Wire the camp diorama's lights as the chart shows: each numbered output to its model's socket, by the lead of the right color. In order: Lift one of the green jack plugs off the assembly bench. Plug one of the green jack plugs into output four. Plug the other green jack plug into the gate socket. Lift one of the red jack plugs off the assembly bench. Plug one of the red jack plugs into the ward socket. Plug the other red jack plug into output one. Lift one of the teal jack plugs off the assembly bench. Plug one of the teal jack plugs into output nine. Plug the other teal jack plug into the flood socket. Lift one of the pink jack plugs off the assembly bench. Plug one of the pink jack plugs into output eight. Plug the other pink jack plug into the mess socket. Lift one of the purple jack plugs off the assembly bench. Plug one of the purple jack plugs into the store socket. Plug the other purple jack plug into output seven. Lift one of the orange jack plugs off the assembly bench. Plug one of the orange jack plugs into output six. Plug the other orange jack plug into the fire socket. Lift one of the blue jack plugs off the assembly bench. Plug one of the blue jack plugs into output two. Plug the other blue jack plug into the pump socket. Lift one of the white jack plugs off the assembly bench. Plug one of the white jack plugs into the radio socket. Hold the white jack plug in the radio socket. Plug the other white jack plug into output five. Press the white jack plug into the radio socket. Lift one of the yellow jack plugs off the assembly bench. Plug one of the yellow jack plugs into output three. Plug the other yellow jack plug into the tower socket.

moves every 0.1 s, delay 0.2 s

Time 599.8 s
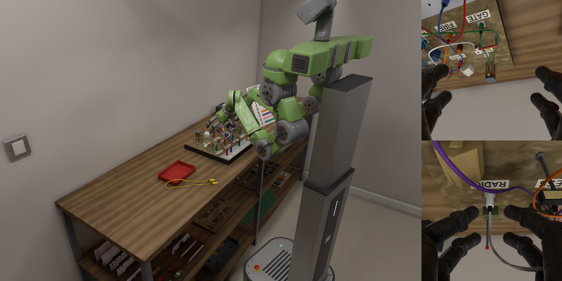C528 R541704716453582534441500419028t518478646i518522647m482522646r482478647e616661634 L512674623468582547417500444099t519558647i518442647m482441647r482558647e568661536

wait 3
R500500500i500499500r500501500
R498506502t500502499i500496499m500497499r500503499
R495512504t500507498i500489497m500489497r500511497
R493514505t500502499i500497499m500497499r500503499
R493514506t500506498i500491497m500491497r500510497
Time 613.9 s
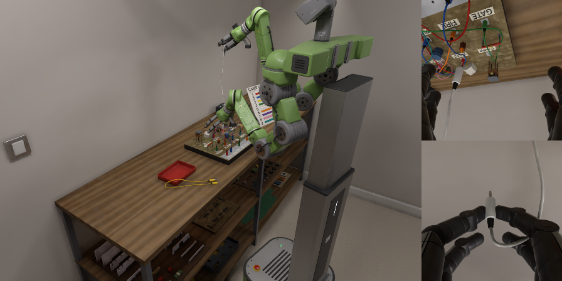C528 R520573658433562541448500415004t518489646i518509646m482521646r482482646e589605622 L514673627468582548417500444126t519571647i518429647m482429648r482571647e567661538

L525487535500502500500t500493499i500510499m500509499r500490499
L525487531t500494499i500510499m500510499r500489499
L517491518t500494500i500512500m500511500r500488500
Lt500494500i500513500m500512500r500487500
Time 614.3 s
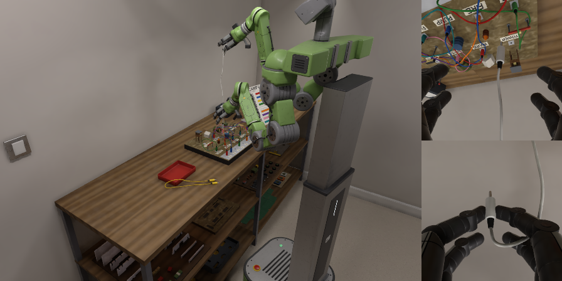C528 R519573658433562541448500415004t518489646i518509646m482521646r482482646e589605622 L523669643469582548415499447100t519559646i518443647m482442647r482557646e564658549

Lt500493500i500513500m500512500r500487500
Lt500492500i500510500m500511500r500495500
L500500499t500492500i500505500m500505500r500495500
Lt500491500i500503500m500504500r500497500
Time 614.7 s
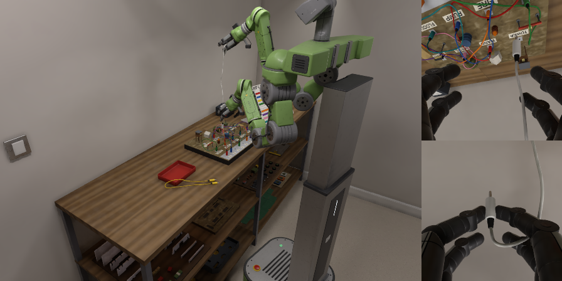C528 R520573658433562541448500415004t518489646i518509646m482521646r482482646e589605622 L526667646470582548415500447077t519551646i518457646m482456647r482542646e564656553

Lt500491500
Lt500498500i500508499m500508499r500492499
Lt500499500i500501500m500501500r500499500
Lt500497500i500504500m500504500r500496500
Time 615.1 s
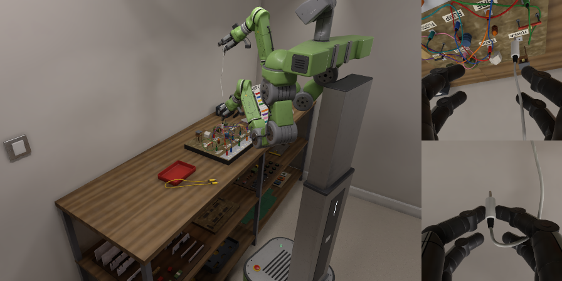C528 R520573658433562541448500415004t518489646i518509646m482521646r482482646e589605622 L526667647470582548415500447063t519540646i518461646m482461647r482539646e564656553

Lt500497501i500497501m500498501r500502501
Lt500498500m500498500
hold
L501501495500501501500t500496500i500505500m500505500r500496500
L503505481501501505500t500490500i500511500m500511500r500490500
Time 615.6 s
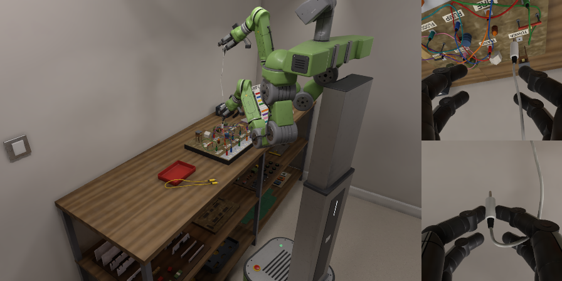C528 R520573658433562541448500415004t518489646i518509646m482521646r482482646e589605622 L526667646470582548415500447059t519538647i518463647m482463647r482537647e564656553

L503508472502500509500t500488500i500512500m500512500r500488500
L498510480501500508500t500488500i500511500m500512500r500488500
L491510495500500505500t500496499i500506499m500506499r500495499
L486509509t500499500i500501500m500501500r500499500
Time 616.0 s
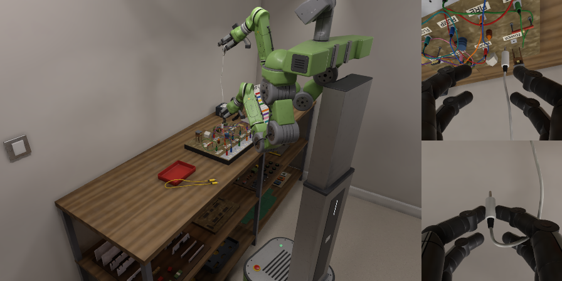C528 R519573659433562541448500415004t518489646i518509646m482521646r482482646e589605622 L526669642466580549415496448047t519532647i518469647m482469647r482532647e567659545

L487507514t500498499i500503499m500502499r500498499
L493503510t500492498i500510497m500510497r500490497
Lt500498500i500502500m500502500r500498500
Lt500498500i500504499m500504499r500496499
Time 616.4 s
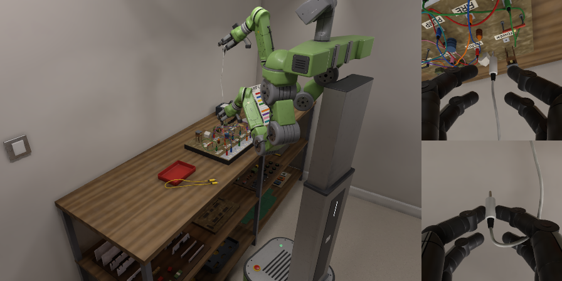C528 R520573658433562541448500415004t518489646i518509646m482521646r482482646e589605622 L521673641461578550415491448032t519525646i518476647m482476646r482524646e566661546

Lt500502502i500496502m500496502r500503502
Lt500501501i500497501
hold
hold
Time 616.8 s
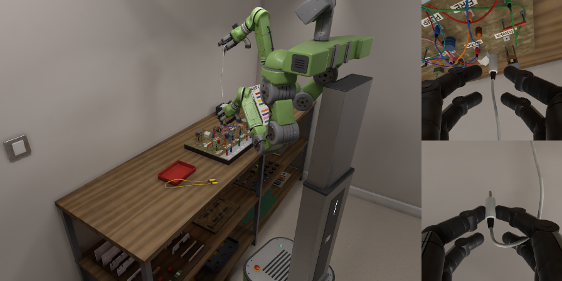C528 R520573658433562541448500415004t518489646i518509646m482521646r482482646e589605622 L521673642461578550415491448024t519521646i518481646m482481645r482520645e566661546

L498501504
L496501508
L495501509
L495501508
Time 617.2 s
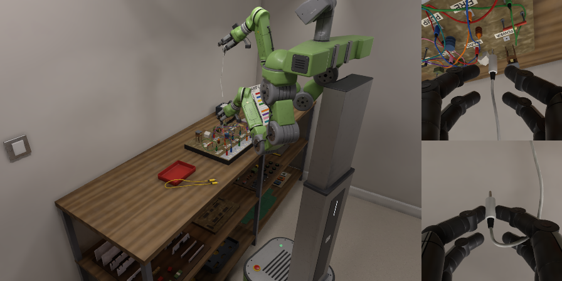C528 R519573658433562541448500415004t518489646i518509646m482521646r482482646e589605622 L520674643461578550415491448027t519522647i518478647m482478647r482522647e566661547

L497500504
hold
hold
hold
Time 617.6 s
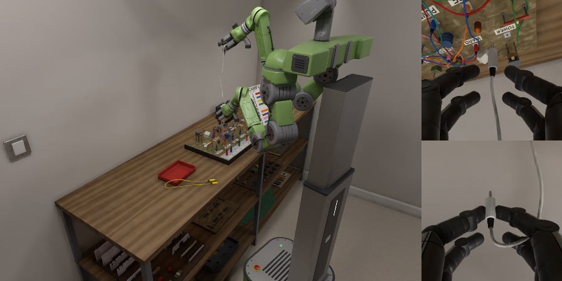C528 R520573658433562541448500415004t518489646i518509646m482521646r482482646e589605622 L518674646461578549415491448027t519522647i518478647m482478647r482522647e564660550

hold
Lt500505500i500495500m500495500r500506500
Lt500511500i500489500m500489500r500511500
Lt500515500i500485500m500485500r500516500
Lt500512500i500488500m500488500
hold
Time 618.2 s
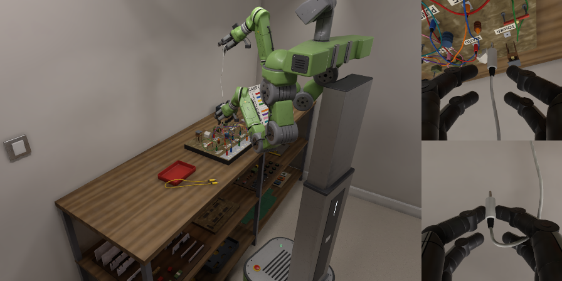C528 R520573658433562541448500415004t518489646i518509646m482521646r482482646e589605622 L518674646461578550415491448036t519526647i518474647m482474647r482526647e564660550

hold
hold
hold
hold
hold
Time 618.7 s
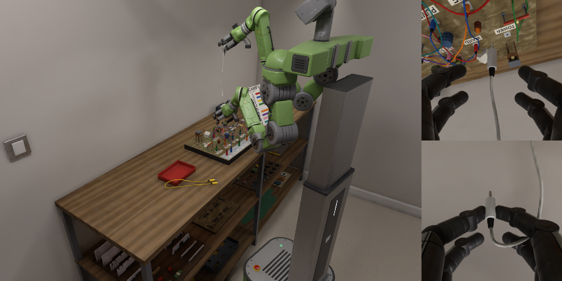C528 R520573658433562541448500415004t518489646i518509646m482521646r482482646e589605622 L518674646461578550415491448059t519538647i518463647m482463647r482538647e564660550

L509486491
L517475485500500499500
L523480489500500494500
L523492498499500490500
L515498501499500492500
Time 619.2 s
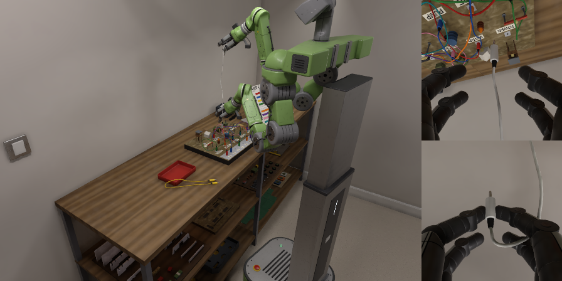C528 R519573658433562541448500415004t518489646i518509646m482521646r482482646e589605622 L522668643462578550415493448060t519538647i518463647m482463647r482538647e565659548

L506500501
hold
hold
L501499499
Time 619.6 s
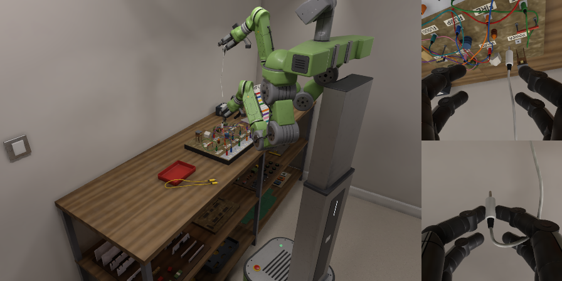C528 R520573658433562541448500415004t518489646i518509646m482521646r482482646e589605622 L528667643469581549415500447060t519538647i518463647m482463647r482538647e565657549

L500500498500500501500t500497500i500503500m500503500r500497500
L495508491501500506500t500491500i500508500m500509500r500492500
L490516487501500510500t500488500i500512500m500512500r500488500
L485517499501500508500t500488500i500512500m500512500r500488500
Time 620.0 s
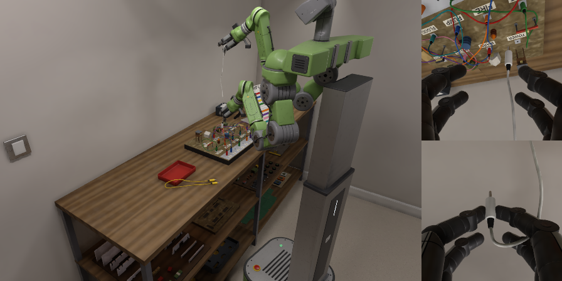C528 R520573658433562541448500415004t518489646i518509646m482521646r482482646e589605622 L527668643468581549415499447057t519537647i518464647m482464647r482537647e565657549

L482513513t500498499i500503499m500503499r500497499
L488506513t500493498i500510497m500510497r500490497
Lt500497500i500504500m500503500r500496500
Lt500495499i500506499m500506499r500494499
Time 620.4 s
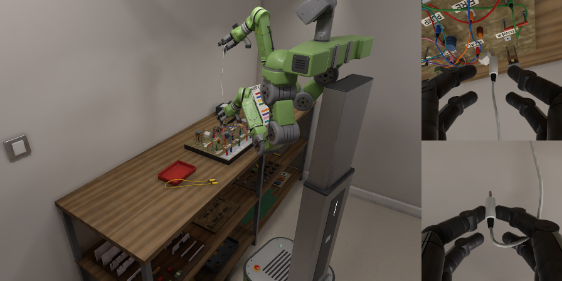C528 R520573658433562541448500415004t518489646i518509646m482521646r482482646e589605622 L520674644461577550415492447036t519526646i518474646m482474646r482526646e566661546

L502499499t500492498i500511497m500511497r500489497
Lt500499500i500500501m500501500r500499500
Lt500496499i500505499m500505499r500494499
Lt500504502i500494503m500493503r500506503
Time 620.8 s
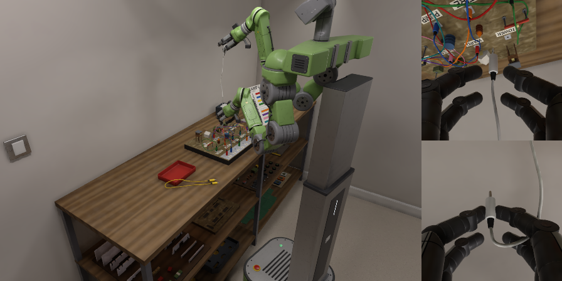C528 R520573658433562541448500415004t518489646i518509646m482521646r482482646e589605622 L520674644461577550415492447018t519518645i518484644m482484644r482517644e565661547

L501500499
L505501497
L509503494
L511504493t500501500r500501500
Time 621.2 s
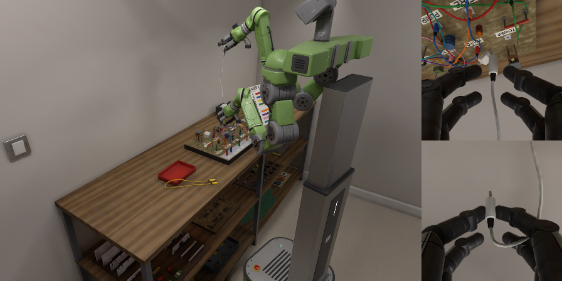C528 R519573658433562541448500415004t518489646i518509646m482521646r482482646e589605622 L520675644461577550415492447025t519521646i518480647m482479647r482520647e566661547

L512504492i500499500
L512504492
L510505493
L507503496
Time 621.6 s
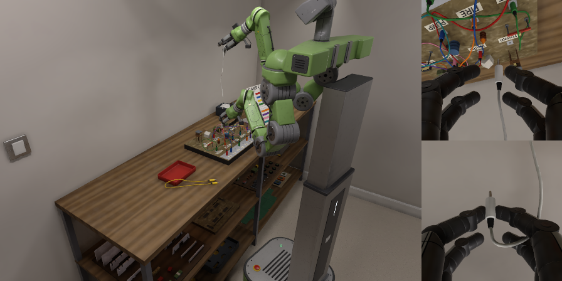C528 R520573658433562541448500415004t518489646i518509646m482521646r482482646e589605622 L524676641461577550415492447027t519522646i518479647m482478647r482522647e567662543

hold
hold
hold
Lt500503500i500497500m500497500r500503500
Lt500508500i500492500m500492500r500508500
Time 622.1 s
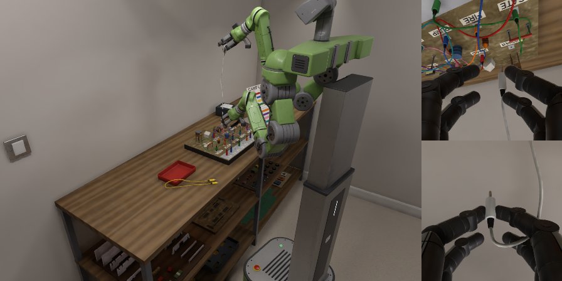C528 R520573658433562541448500415004t518489646i518509646m482521646r482482646e589605622 L527678640461577550415492447028t519522646i518478647m482478647r482522647e568662541

Lt500513500i500487500m500487500r500514500
Lt500513500i500486500m500486500r500514500
hold
hold
